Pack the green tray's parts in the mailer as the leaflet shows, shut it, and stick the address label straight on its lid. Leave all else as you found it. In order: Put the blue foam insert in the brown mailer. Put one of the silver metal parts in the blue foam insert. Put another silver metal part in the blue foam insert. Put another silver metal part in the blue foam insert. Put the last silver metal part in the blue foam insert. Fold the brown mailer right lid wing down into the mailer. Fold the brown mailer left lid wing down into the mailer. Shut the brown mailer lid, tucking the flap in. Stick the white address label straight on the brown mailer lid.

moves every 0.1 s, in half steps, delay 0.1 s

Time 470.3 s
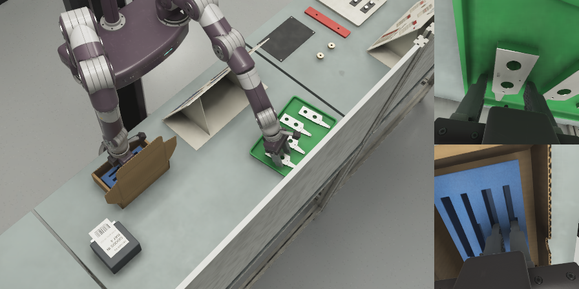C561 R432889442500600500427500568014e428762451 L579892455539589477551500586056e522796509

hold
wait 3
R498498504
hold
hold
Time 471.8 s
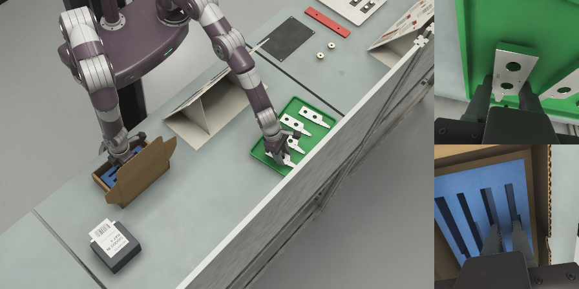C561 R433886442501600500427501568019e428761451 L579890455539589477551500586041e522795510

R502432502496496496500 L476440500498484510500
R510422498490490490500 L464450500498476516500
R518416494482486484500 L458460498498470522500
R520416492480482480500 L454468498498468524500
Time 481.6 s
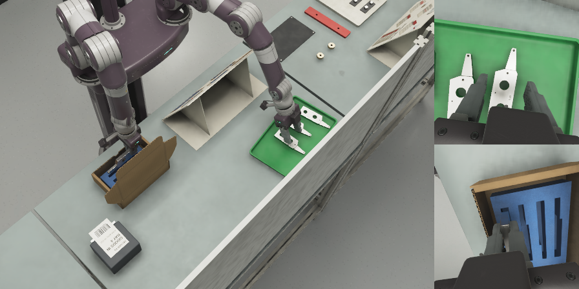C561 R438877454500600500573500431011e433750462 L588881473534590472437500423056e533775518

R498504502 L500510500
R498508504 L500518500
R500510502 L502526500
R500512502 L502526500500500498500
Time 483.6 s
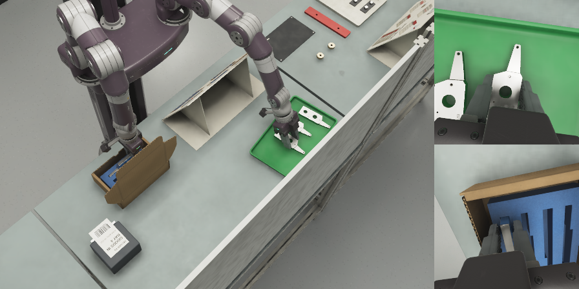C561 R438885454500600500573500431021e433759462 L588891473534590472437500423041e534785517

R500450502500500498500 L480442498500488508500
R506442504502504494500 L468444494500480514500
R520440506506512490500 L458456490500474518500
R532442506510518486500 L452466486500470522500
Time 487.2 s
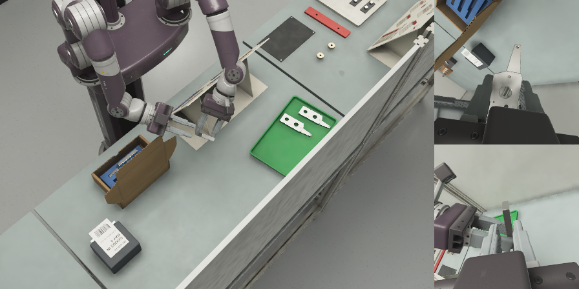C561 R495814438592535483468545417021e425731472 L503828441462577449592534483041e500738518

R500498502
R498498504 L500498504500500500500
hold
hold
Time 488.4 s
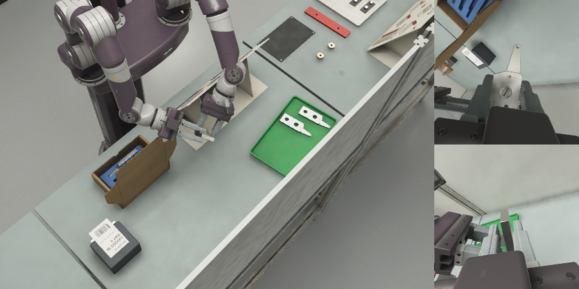C561 R503817436592535483468546418021e431734469 L503828441462577449592534483041e500738518

hold
R498498504
R500498504500500500478
hold
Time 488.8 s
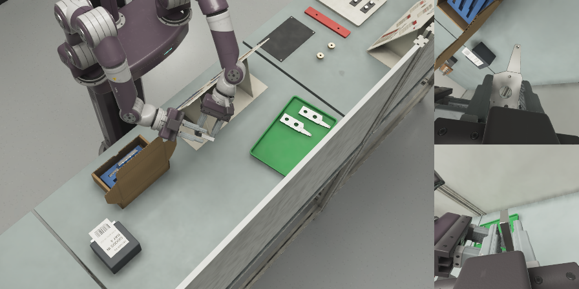C561 R503817436592535483468546418021e431734468 L503828441462577449592534483041e500738518

hold
hold
R498498502
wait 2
L500496502498500500515
hold
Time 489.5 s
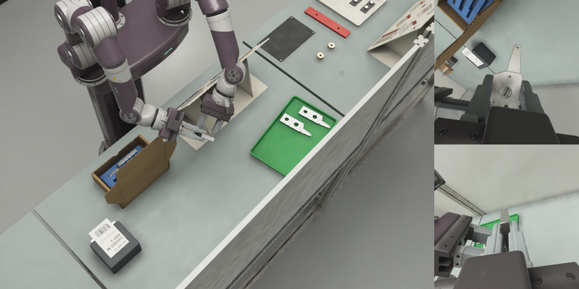C561 R503817436592535483468546417011e431735468 L503828441462577449592535483041e500738517

hold
hold
R498500500 L502492508
R494506496 L508480516
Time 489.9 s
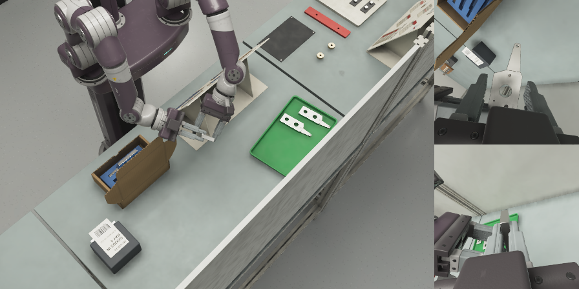C561 R503817436592535483467546418011e431734468 L503827441462577449592534482056e500738518

R478506496506502502500 L522478526502506496500
R454496496516508504500 L538490534502516488500
R438486498524514508500 L546506536502526482500
R430480502528516510500 L548520536502530480500
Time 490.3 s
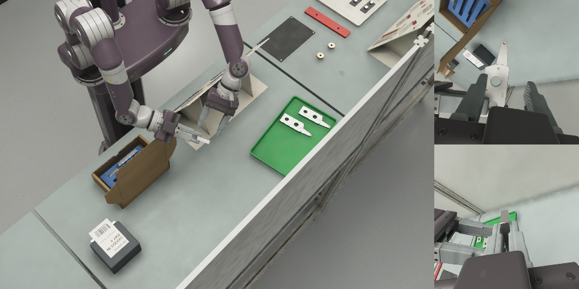C561 R498818434591537483465550421011e429734468 L508824445462579451592531478056e502736521

R428478502530516512500 L550528534502530480500
R430478502530516512500 L550530530502532478500
R432482500528518510500 L550530528504532478500
R434486498528520510500e472466524 L548530530504530478500e512514494
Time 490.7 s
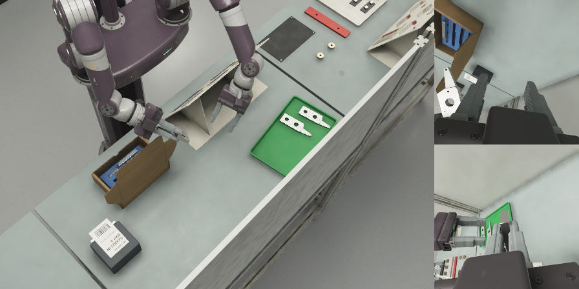C561 R483814434585549482451562438011e419725474 L518830452464585461589517457056e507739520

R436488498528522512500 L548530530502530476500
R436490498526522512500 L550528530502532476500
R438494498524522512500 L550528530502532478500
R440498496524524512500 L550528530502530478500
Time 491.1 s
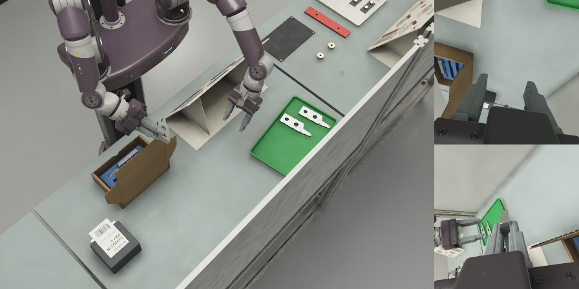C561 R469812433578559480438568460011e413718480 L529837458471591471578504437056e511743519

R442500496524524512500 L550528530502530478500
R442502496524524512500 L550528528502532478500
R444508496524526514500 L550528528502532476500
R448514498522526516500 L550528528502530476500
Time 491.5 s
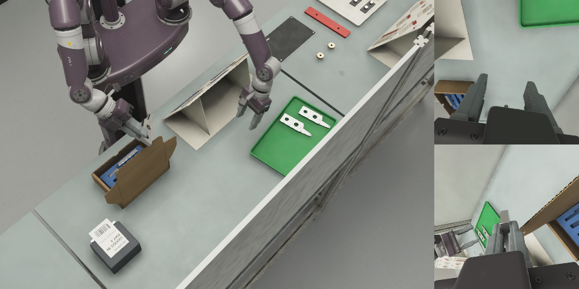C561 R456812432568570479427567484011e410715484 L540843465480595478560494421056e515746519

R450520498522526516500 L552528528502530478500
R454526498522526516500e498504496 L552528528502532478500
R458536500520526516500 L552528528502530476500
R460542500518524518500 L550528528502530476500
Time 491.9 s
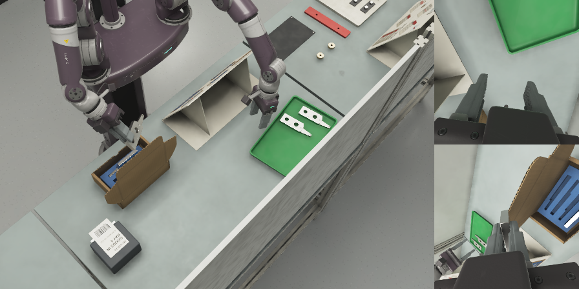C561 R445816431555581479419558509011e409714484 L552850470491598483538487409056e519750520

R462550502518524520500 L550526528502532476500
R464558502520526520500 L550526526502532478500
R470564504518526520500 L550526526502530478500
R474572504516524522500 L552526526502530476500
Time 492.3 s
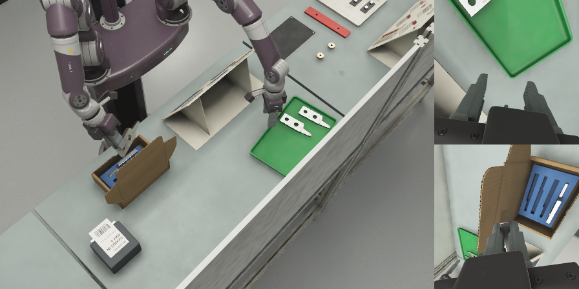C561 R437827430540590483416544532011e410716477 L563856476504599485513485402056e522753521

R476578506516522522500 L552526526502530476500
R478580508516522522500 L550526526502530478500
R478580508516524522500 L550526526502532478500
R478582506514524524500 L550526526502532476500
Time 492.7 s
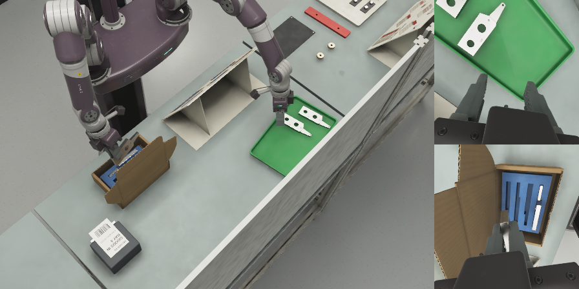C561 R432844431522597489417525551011e415723462 L574862482517597485488486402056e526757523

R480582506514522522500 L550526524500530476500
R482580506514520520500 L550524524500530478500
R486572506510516516500 L550526524502532478500
R494560504504510508500 L550526524502532476500
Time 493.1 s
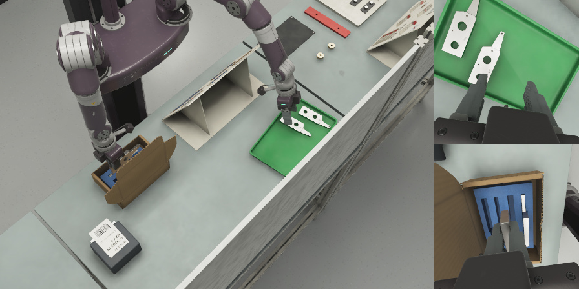C561 R428862431504600498424505565011e422736444 L585868487528594480463492407056e531762526

R496550506 L542536522500526480500
R498544506500500500500 L530554518500516486500
R498532504 L516552512500508492500
L506528504500504496500
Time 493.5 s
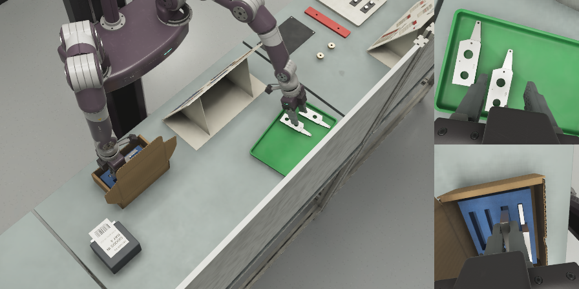C561 R427875432500600500427500569011e424748441 L595877491537590476446499416056e535771529

hold
R498498502
hold
R500500504 L498504502
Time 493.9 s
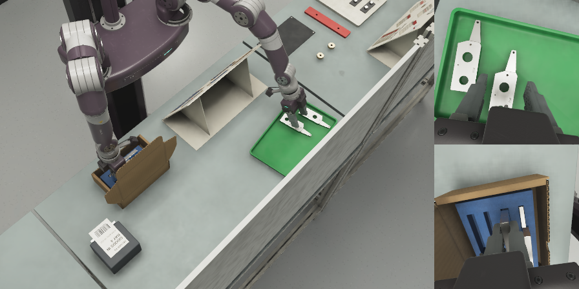C561 R427877432500600500427500568011e424750441 L596881492538589475444501417056e536775529

R502504504502502502500 L500514502
R502510504 L500524500
R500514504 L500530500
R498516502 L500528500
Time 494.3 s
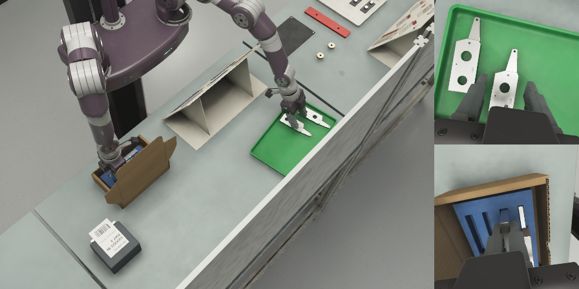C561 R427878432499600501428499569011e425751440 L596884492538589475444500417056e536778528

R498516502 L498522502
R498520504 L498518502
R500522504 L498520502
R500516502 L498514502
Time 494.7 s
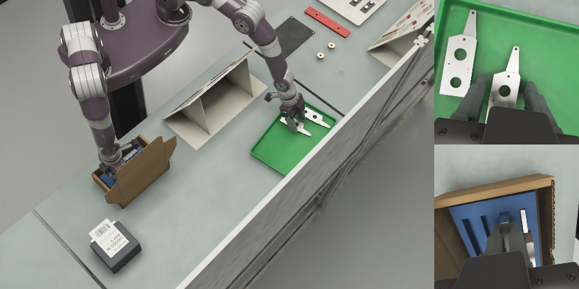C561 R427883432499600501428499569011e425756440 L596890491538589475444501417056e537783528

L498506502498500500500
R498500502
hold
hold
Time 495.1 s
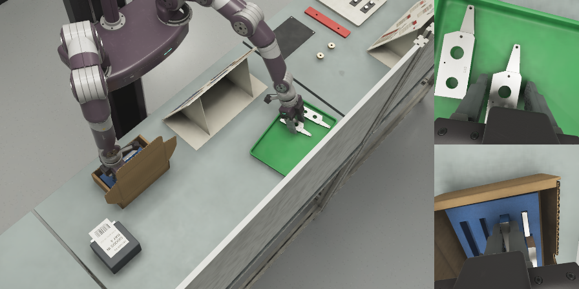C561 R428885432499600501428499569011e425758440 L596892491538589475444500417056e536786528

R498500502500500500510 L500498504500500500474
hold
L498498502
hold
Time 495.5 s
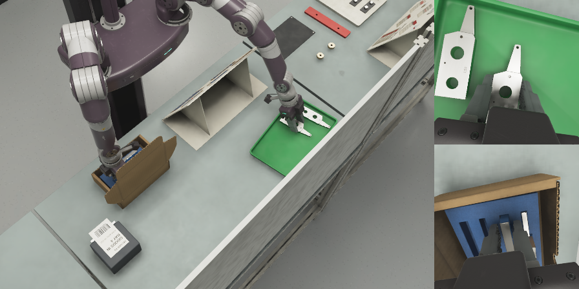C561 R427885432500600501428499569021e425758440 L596892491537589475444500417041e536786529

R500490502 L498490502
R500476502 L498476502
R498458502 L494458500500496502500
R500442502500498498500 L482444496500490506500
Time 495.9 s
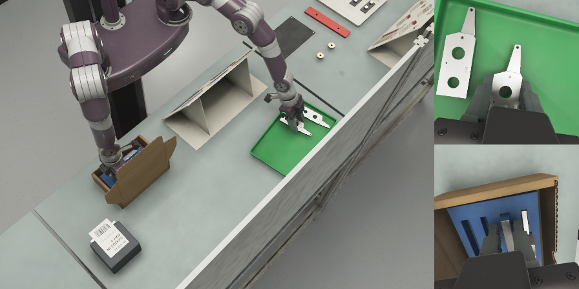C561 R428883432499600501428499569021e425756440 L596890491538589475444500417041e536783529

R506430504496494494500 L466444488498482512500
R514422504492488486500 L456456480498474518500
R522418506492482478500e476428546 L450466478500470520500e490484488
R526416506490480476500 L446468478500470522500
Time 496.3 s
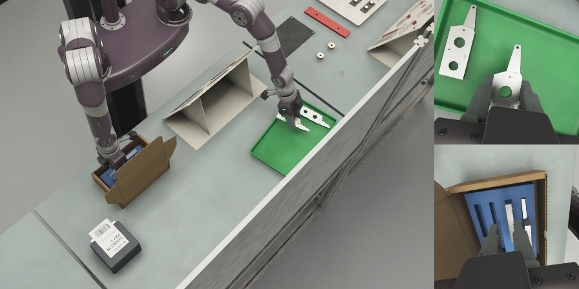C561 R429868432505600498425505566021e423742446 L589879488533592478456495410041e534771525

R528416504488480474500 L444468476498468522500
R528418506490480474500 L446470476498468522500
R530416506490478474500 L448468474498470522500
R532418506488478474500 L446468476498470522500
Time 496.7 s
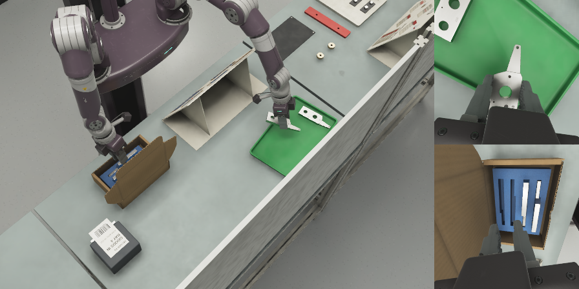C561 R435850433524597492419525553021e417727458 L578873483523596484479488403041e529765522

R536420506488480474500 L446468476498468522500
R542422508486480474500e486476566 L444468476498468522500e488472482
R550426508484478474500e490484566 L446468474498470522500
R558432510484478476500e496486554 L446468474498470522500
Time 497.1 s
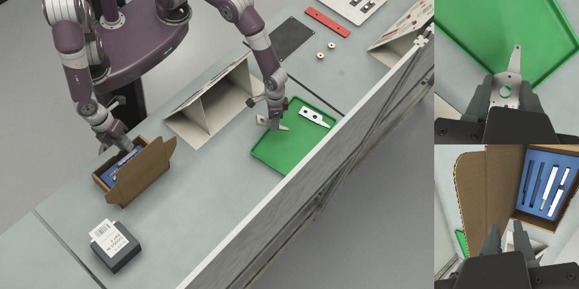C561 R443832434543589488418544537021e413719472 L567866477511598486505485401041e525760519

R568440510482480478500e502490544 L446468474496470522500
R580450511478480480500 L446468474496470522500
R586460511474482480500 L446468474498470522500
R584472511472482482500 L446468474498468522500
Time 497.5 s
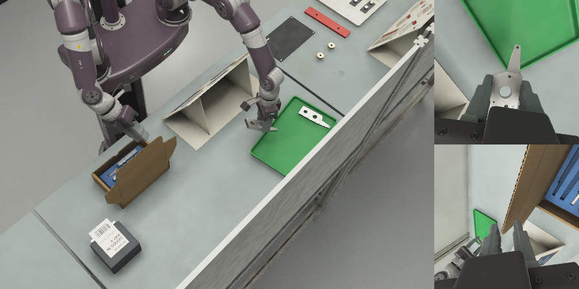C561 R458820436558579484422561517021e413717483 L555860471499599485529486405041e521755517

R574480511472482486500 L446466474498468522500
R560484508472482488500e516508496 L444466472498470522500
R548486506472480488500e516506488 L444466472496470522500
R540490502472480490500e516508484 L446466472496470522500
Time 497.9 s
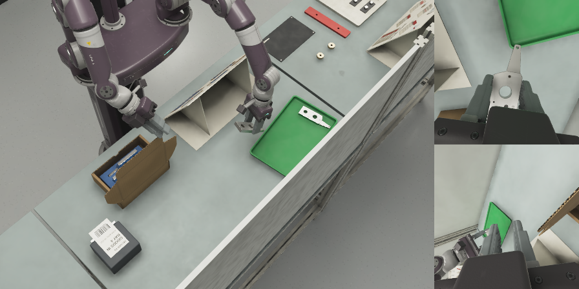C561 R474816438569569477428569494021e416718485 L544853465487597482552491415041e517752516

R532494502472480490500e516508482 L446466472498468522500
R528492502470480490500e516510480 L446466472498468522500
R522492502470480492500e516510478 L446466472496470522500
R518494504472480492500e514510476 L448466472496470522500
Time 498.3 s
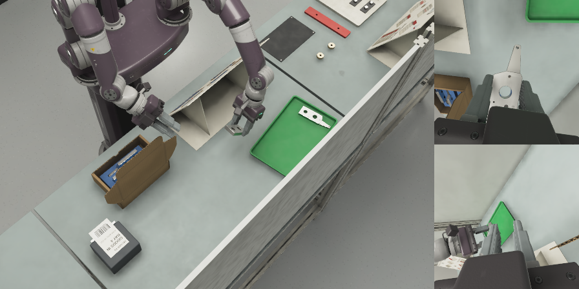C561 R482814438577558474436570469021e419720481 L532847459477594476571499430041e513748515

R516496502472480492500 L448466472496470524500
R514496502472480494500 L448464472496468524500
R514496502472480494500 L448464472498468522500
R514496502472480492500 L448464472498470522500
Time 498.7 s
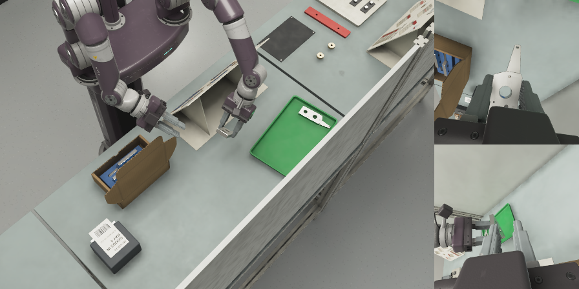C561 R486814438584549475447564445021e421723477 L521840452468589467585511448041e509744516

R512496504472480492500 L448466472496470522500
R512496504472480494500 L448464470496470522500
R520498502476482494500 L448464472498470522500
R532504500480484494500 L450464472498468522500
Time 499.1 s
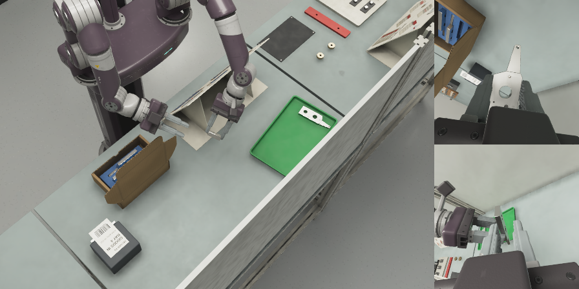C561 R489813438590539480460553425021e423726472 L510833445463583458592524468041e504741516

R530506500484490496500 L462474480498476516500
L482486492498490508500
R504498502
hold
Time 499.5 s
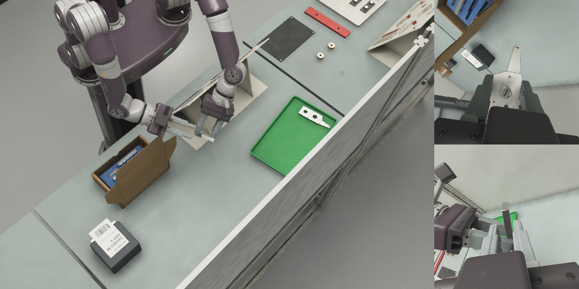C561 R495814437592534483467545417021e427730469 L503828441462578451592534483041e500738517

hold
R506500500502500500500
R514504498
R522508496504500500500
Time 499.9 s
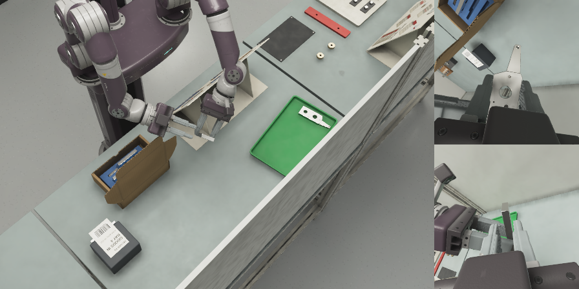C561 R495814437592534483467546417021e427730469 L503827441461578451592535483041e500738517

R526508496
R528508496
R524508498
R514504500
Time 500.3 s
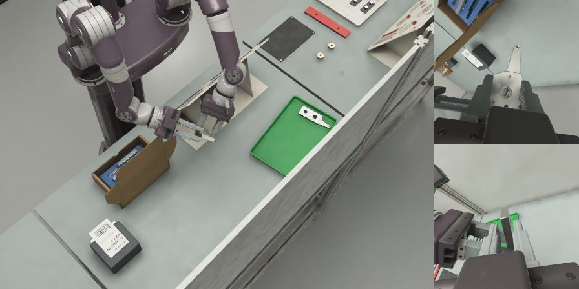C561 R501817436592535483467547418021e431732467 L503828441461578451592535483041e500738517

hold
hold
hold
hold
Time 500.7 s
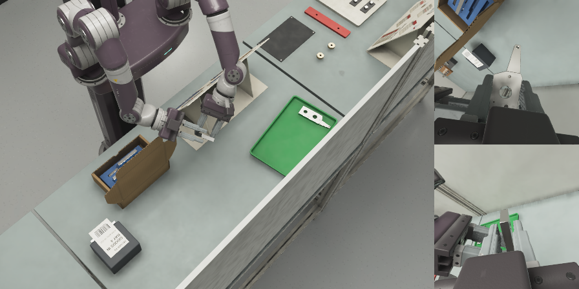C561 R503817436592535483467547418021e433733466 L503828441461578451592535483041e500738517

R500498502500500500478
hold
hold
hold
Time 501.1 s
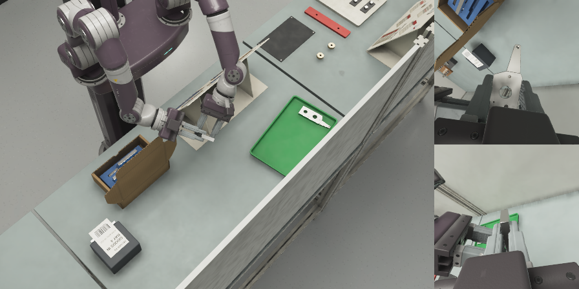C561 R503817436592535483467547418011e433733466 L503828441461578451592535483041e500738517

hold
hold
L500498502500500500511
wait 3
R496500502 L502492508
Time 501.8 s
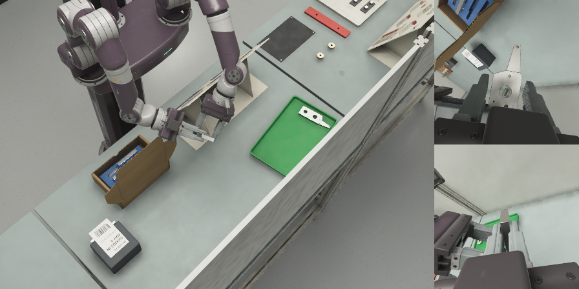C561 R503817436592535483467547418011e433733466 L503827441461578451592535483052e500738517

R494506498 L508478516
R486506502498496504500 L524476526500506496500
R470500514496488512500 L544490536500516488500
R460492526496482520500 L556506540500524484500
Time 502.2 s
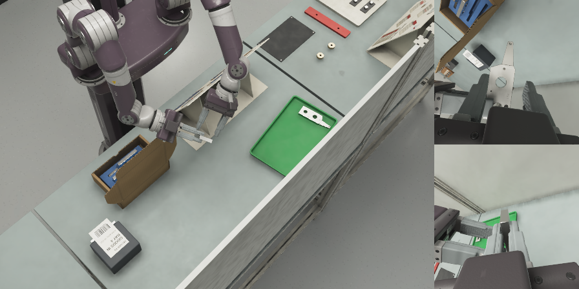C561 R501819436592537485468546417011e432734465 L507824444462579452592532480052e501736520

R458484534496478522500 L558518538502528480500
R458482536494476524500 L560526536504530478500
R456484536494476524500 L560530536504532478500
R456492534492476524500 L560532536502532478500
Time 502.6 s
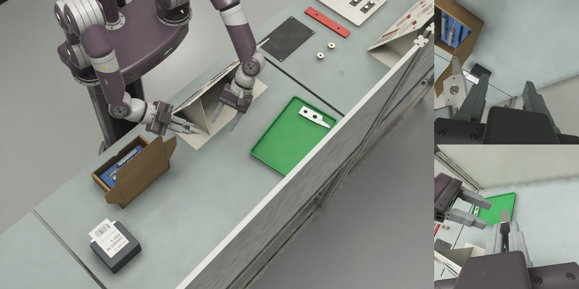C561 R491816442586552498475537411011e425726471 L520829452465585461590519460052e507738521

R456500530490476524500 L560530536502532478500
R456508528490476524500 L562530536502532478500
R456516524488478524500 L560530534502530478500
R456526522488478522500 L560528534502530478500
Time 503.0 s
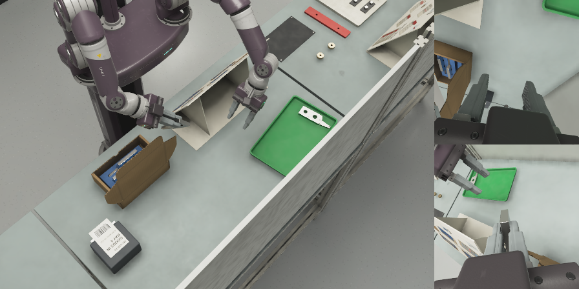C561 R482817448575566507486527405011e420721476 L533836460470591470580506440052e513742520

R456532520486476522500 L562530534504532476500
R456538518484476522500 L562530534504532476500
R456542516484478522500 L562528534502530478500
R456546514484478522500 L562528534502530478500
